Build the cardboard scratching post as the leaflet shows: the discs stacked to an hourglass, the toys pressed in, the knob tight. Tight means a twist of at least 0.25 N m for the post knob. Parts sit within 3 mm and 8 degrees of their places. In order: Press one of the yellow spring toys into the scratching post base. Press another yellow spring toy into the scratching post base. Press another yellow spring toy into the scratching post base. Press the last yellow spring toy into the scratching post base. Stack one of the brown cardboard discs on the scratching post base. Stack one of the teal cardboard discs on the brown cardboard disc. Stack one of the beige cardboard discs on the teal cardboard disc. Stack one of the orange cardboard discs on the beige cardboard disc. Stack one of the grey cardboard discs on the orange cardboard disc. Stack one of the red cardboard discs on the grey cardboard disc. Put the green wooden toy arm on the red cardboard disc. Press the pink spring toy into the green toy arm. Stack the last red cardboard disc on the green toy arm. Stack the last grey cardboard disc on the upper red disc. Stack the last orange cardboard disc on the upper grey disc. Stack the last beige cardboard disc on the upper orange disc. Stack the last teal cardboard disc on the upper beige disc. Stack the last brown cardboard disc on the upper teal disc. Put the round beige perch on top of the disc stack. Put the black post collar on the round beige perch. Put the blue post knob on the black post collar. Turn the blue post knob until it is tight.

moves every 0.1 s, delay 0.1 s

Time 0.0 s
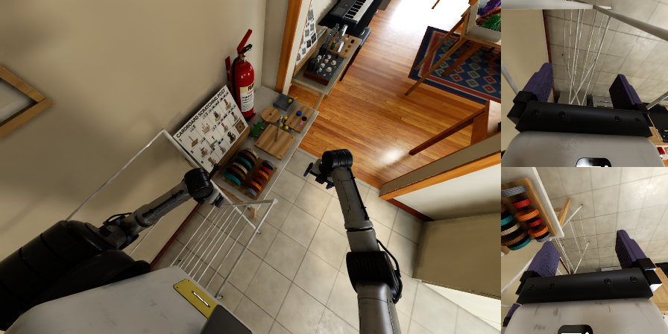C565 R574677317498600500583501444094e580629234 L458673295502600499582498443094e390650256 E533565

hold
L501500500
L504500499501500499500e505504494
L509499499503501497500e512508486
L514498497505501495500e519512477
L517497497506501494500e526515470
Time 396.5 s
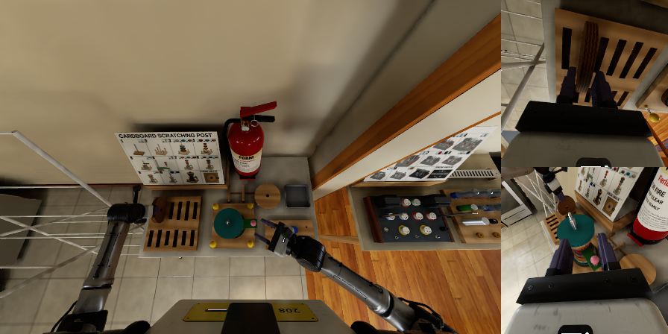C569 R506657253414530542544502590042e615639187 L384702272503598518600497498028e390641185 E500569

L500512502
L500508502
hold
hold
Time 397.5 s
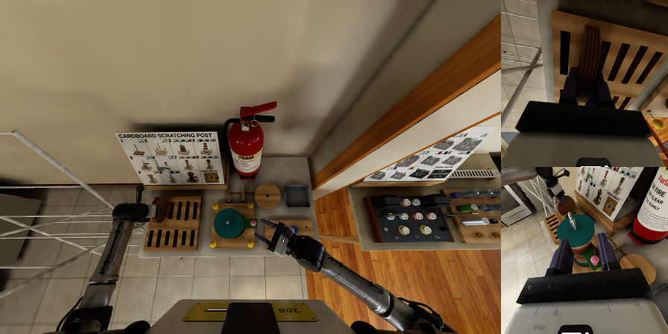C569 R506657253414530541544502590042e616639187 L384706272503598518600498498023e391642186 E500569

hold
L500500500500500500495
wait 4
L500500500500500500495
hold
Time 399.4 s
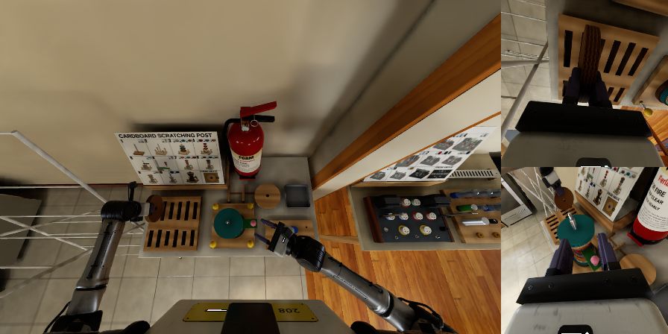C569 R506657253414530541544502590042e616639187 L384690273502598518600498498017e386638184 E500569

L511474497507508510500
L517478495509509512500
L522480496510509513500e508499482
L525483495509509513500
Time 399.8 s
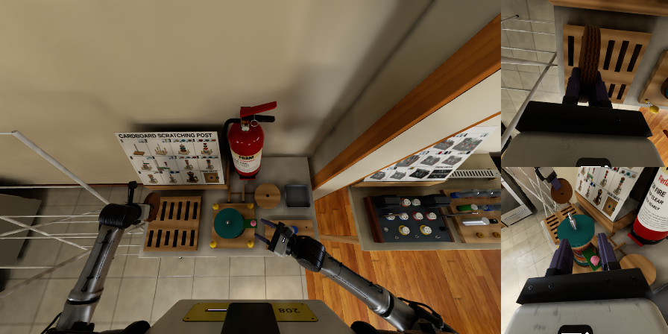C569 R506657253414530541544502590042e616639187 L391680271489595531598516486017e387636177 E500569

L528485494509510513500
L529486493510510512500
L529487493510509512500
L530487493509509513500
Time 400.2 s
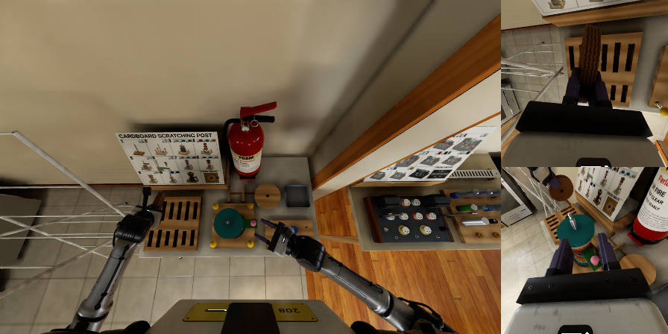C569 R506657253414530541544502590042e616639187 L403674268477586546590537477017e392636169 E500569

L531487493509510513500
L531488492510510513500
L530489492510509512500
L529490493509509512500
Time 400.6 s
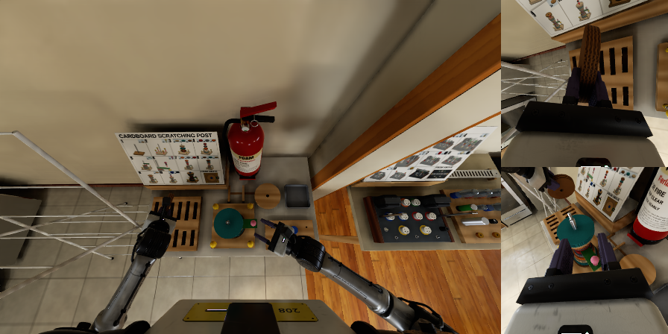C569 R506657253414530541544502590042e616639187 L417669265469573561577556471017e399638163 E500569

L528490493509510513500
L528489492510510513500
L528489492510509513500
L527490492510509513500
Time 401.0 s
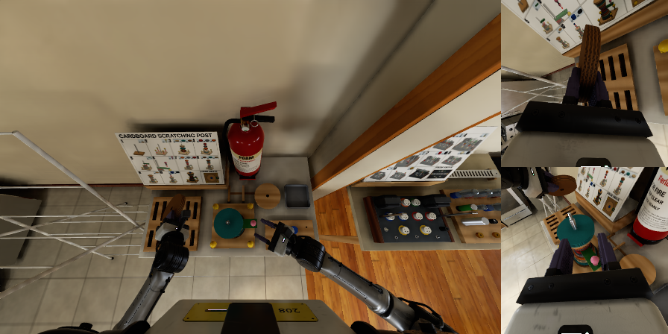C569 R506657253414530541544502590042e616639187 L429664261466558574561574471017e407638156 E500569

L526491492510510513500
L524492491509510512500e507496488
L523492491509509512500
L523491491510509513500
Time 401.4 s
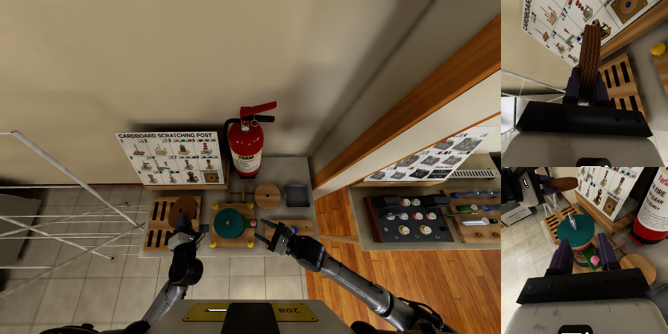C569 R506657253414530541544502590042e616639187 L440661257468540586541587474017e412636150 E500569

L523490491510510513500
L523491490510510513500
L523492490510509513500
L524493491510509513500e495499502
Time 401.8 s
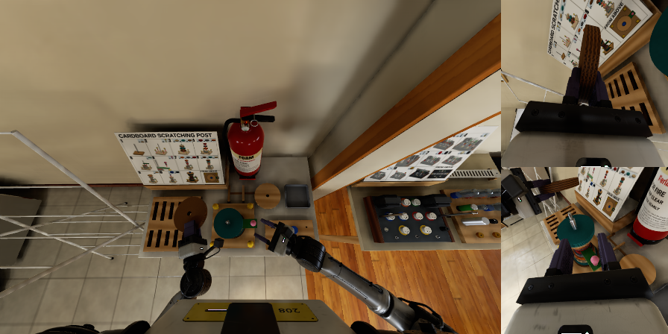C569 R506657253414530541544502590042e615639187 L450657253475521594520597484017e413634147 E500569

L523493492509510512500
L523493492509510513500
L525493491509509512500
L533494490506506508500
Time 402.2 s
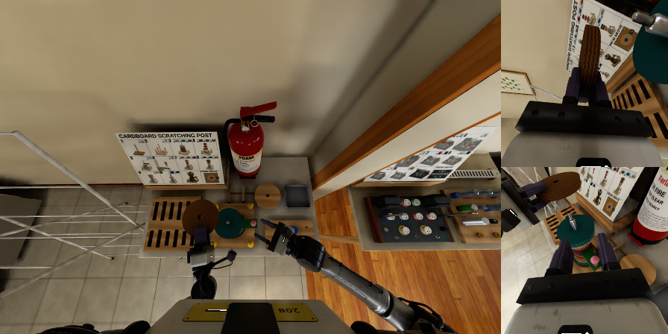C569 R506657253414530541544502590042e616639187 L461655249486505599500600495017e411635149 E500569

L539496490
L542502493
L539508496
L524510499
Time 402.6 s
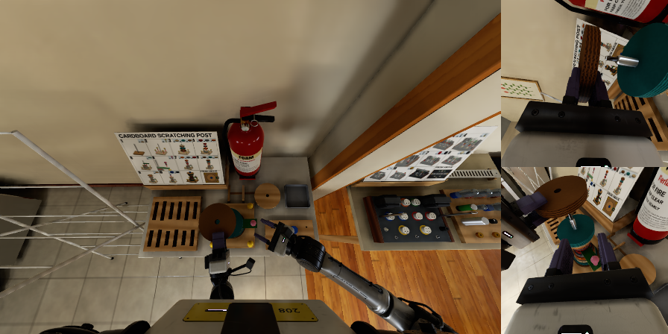C569 R506657253414530542544502590042e615639187 L478655246487502599497600497017e423639149 E500569

L509510500
L500506500
hold
hold
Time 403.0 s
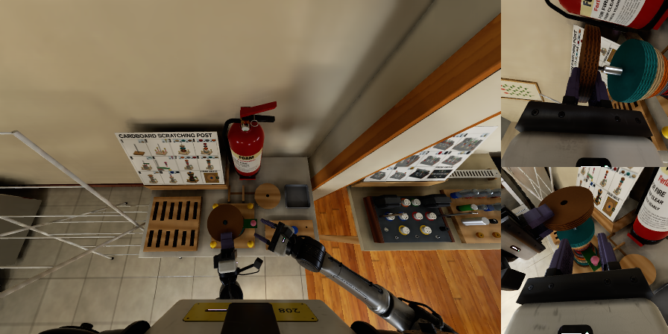C569 R506657253414530541544502590042e616639187 L480658246488502599497600497017e425640150 E500569

hold
L500502501
L500503501
L500504501
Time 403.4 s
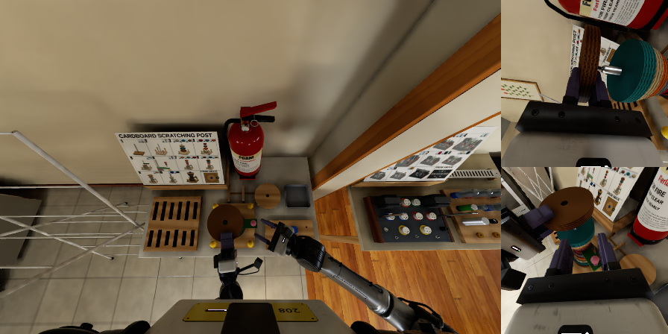C569 R506657253414530541544502590042e616639187 L480659246488502599498600497017e425640150 E500569

L500504501
L500505501
L500505501
L500505500
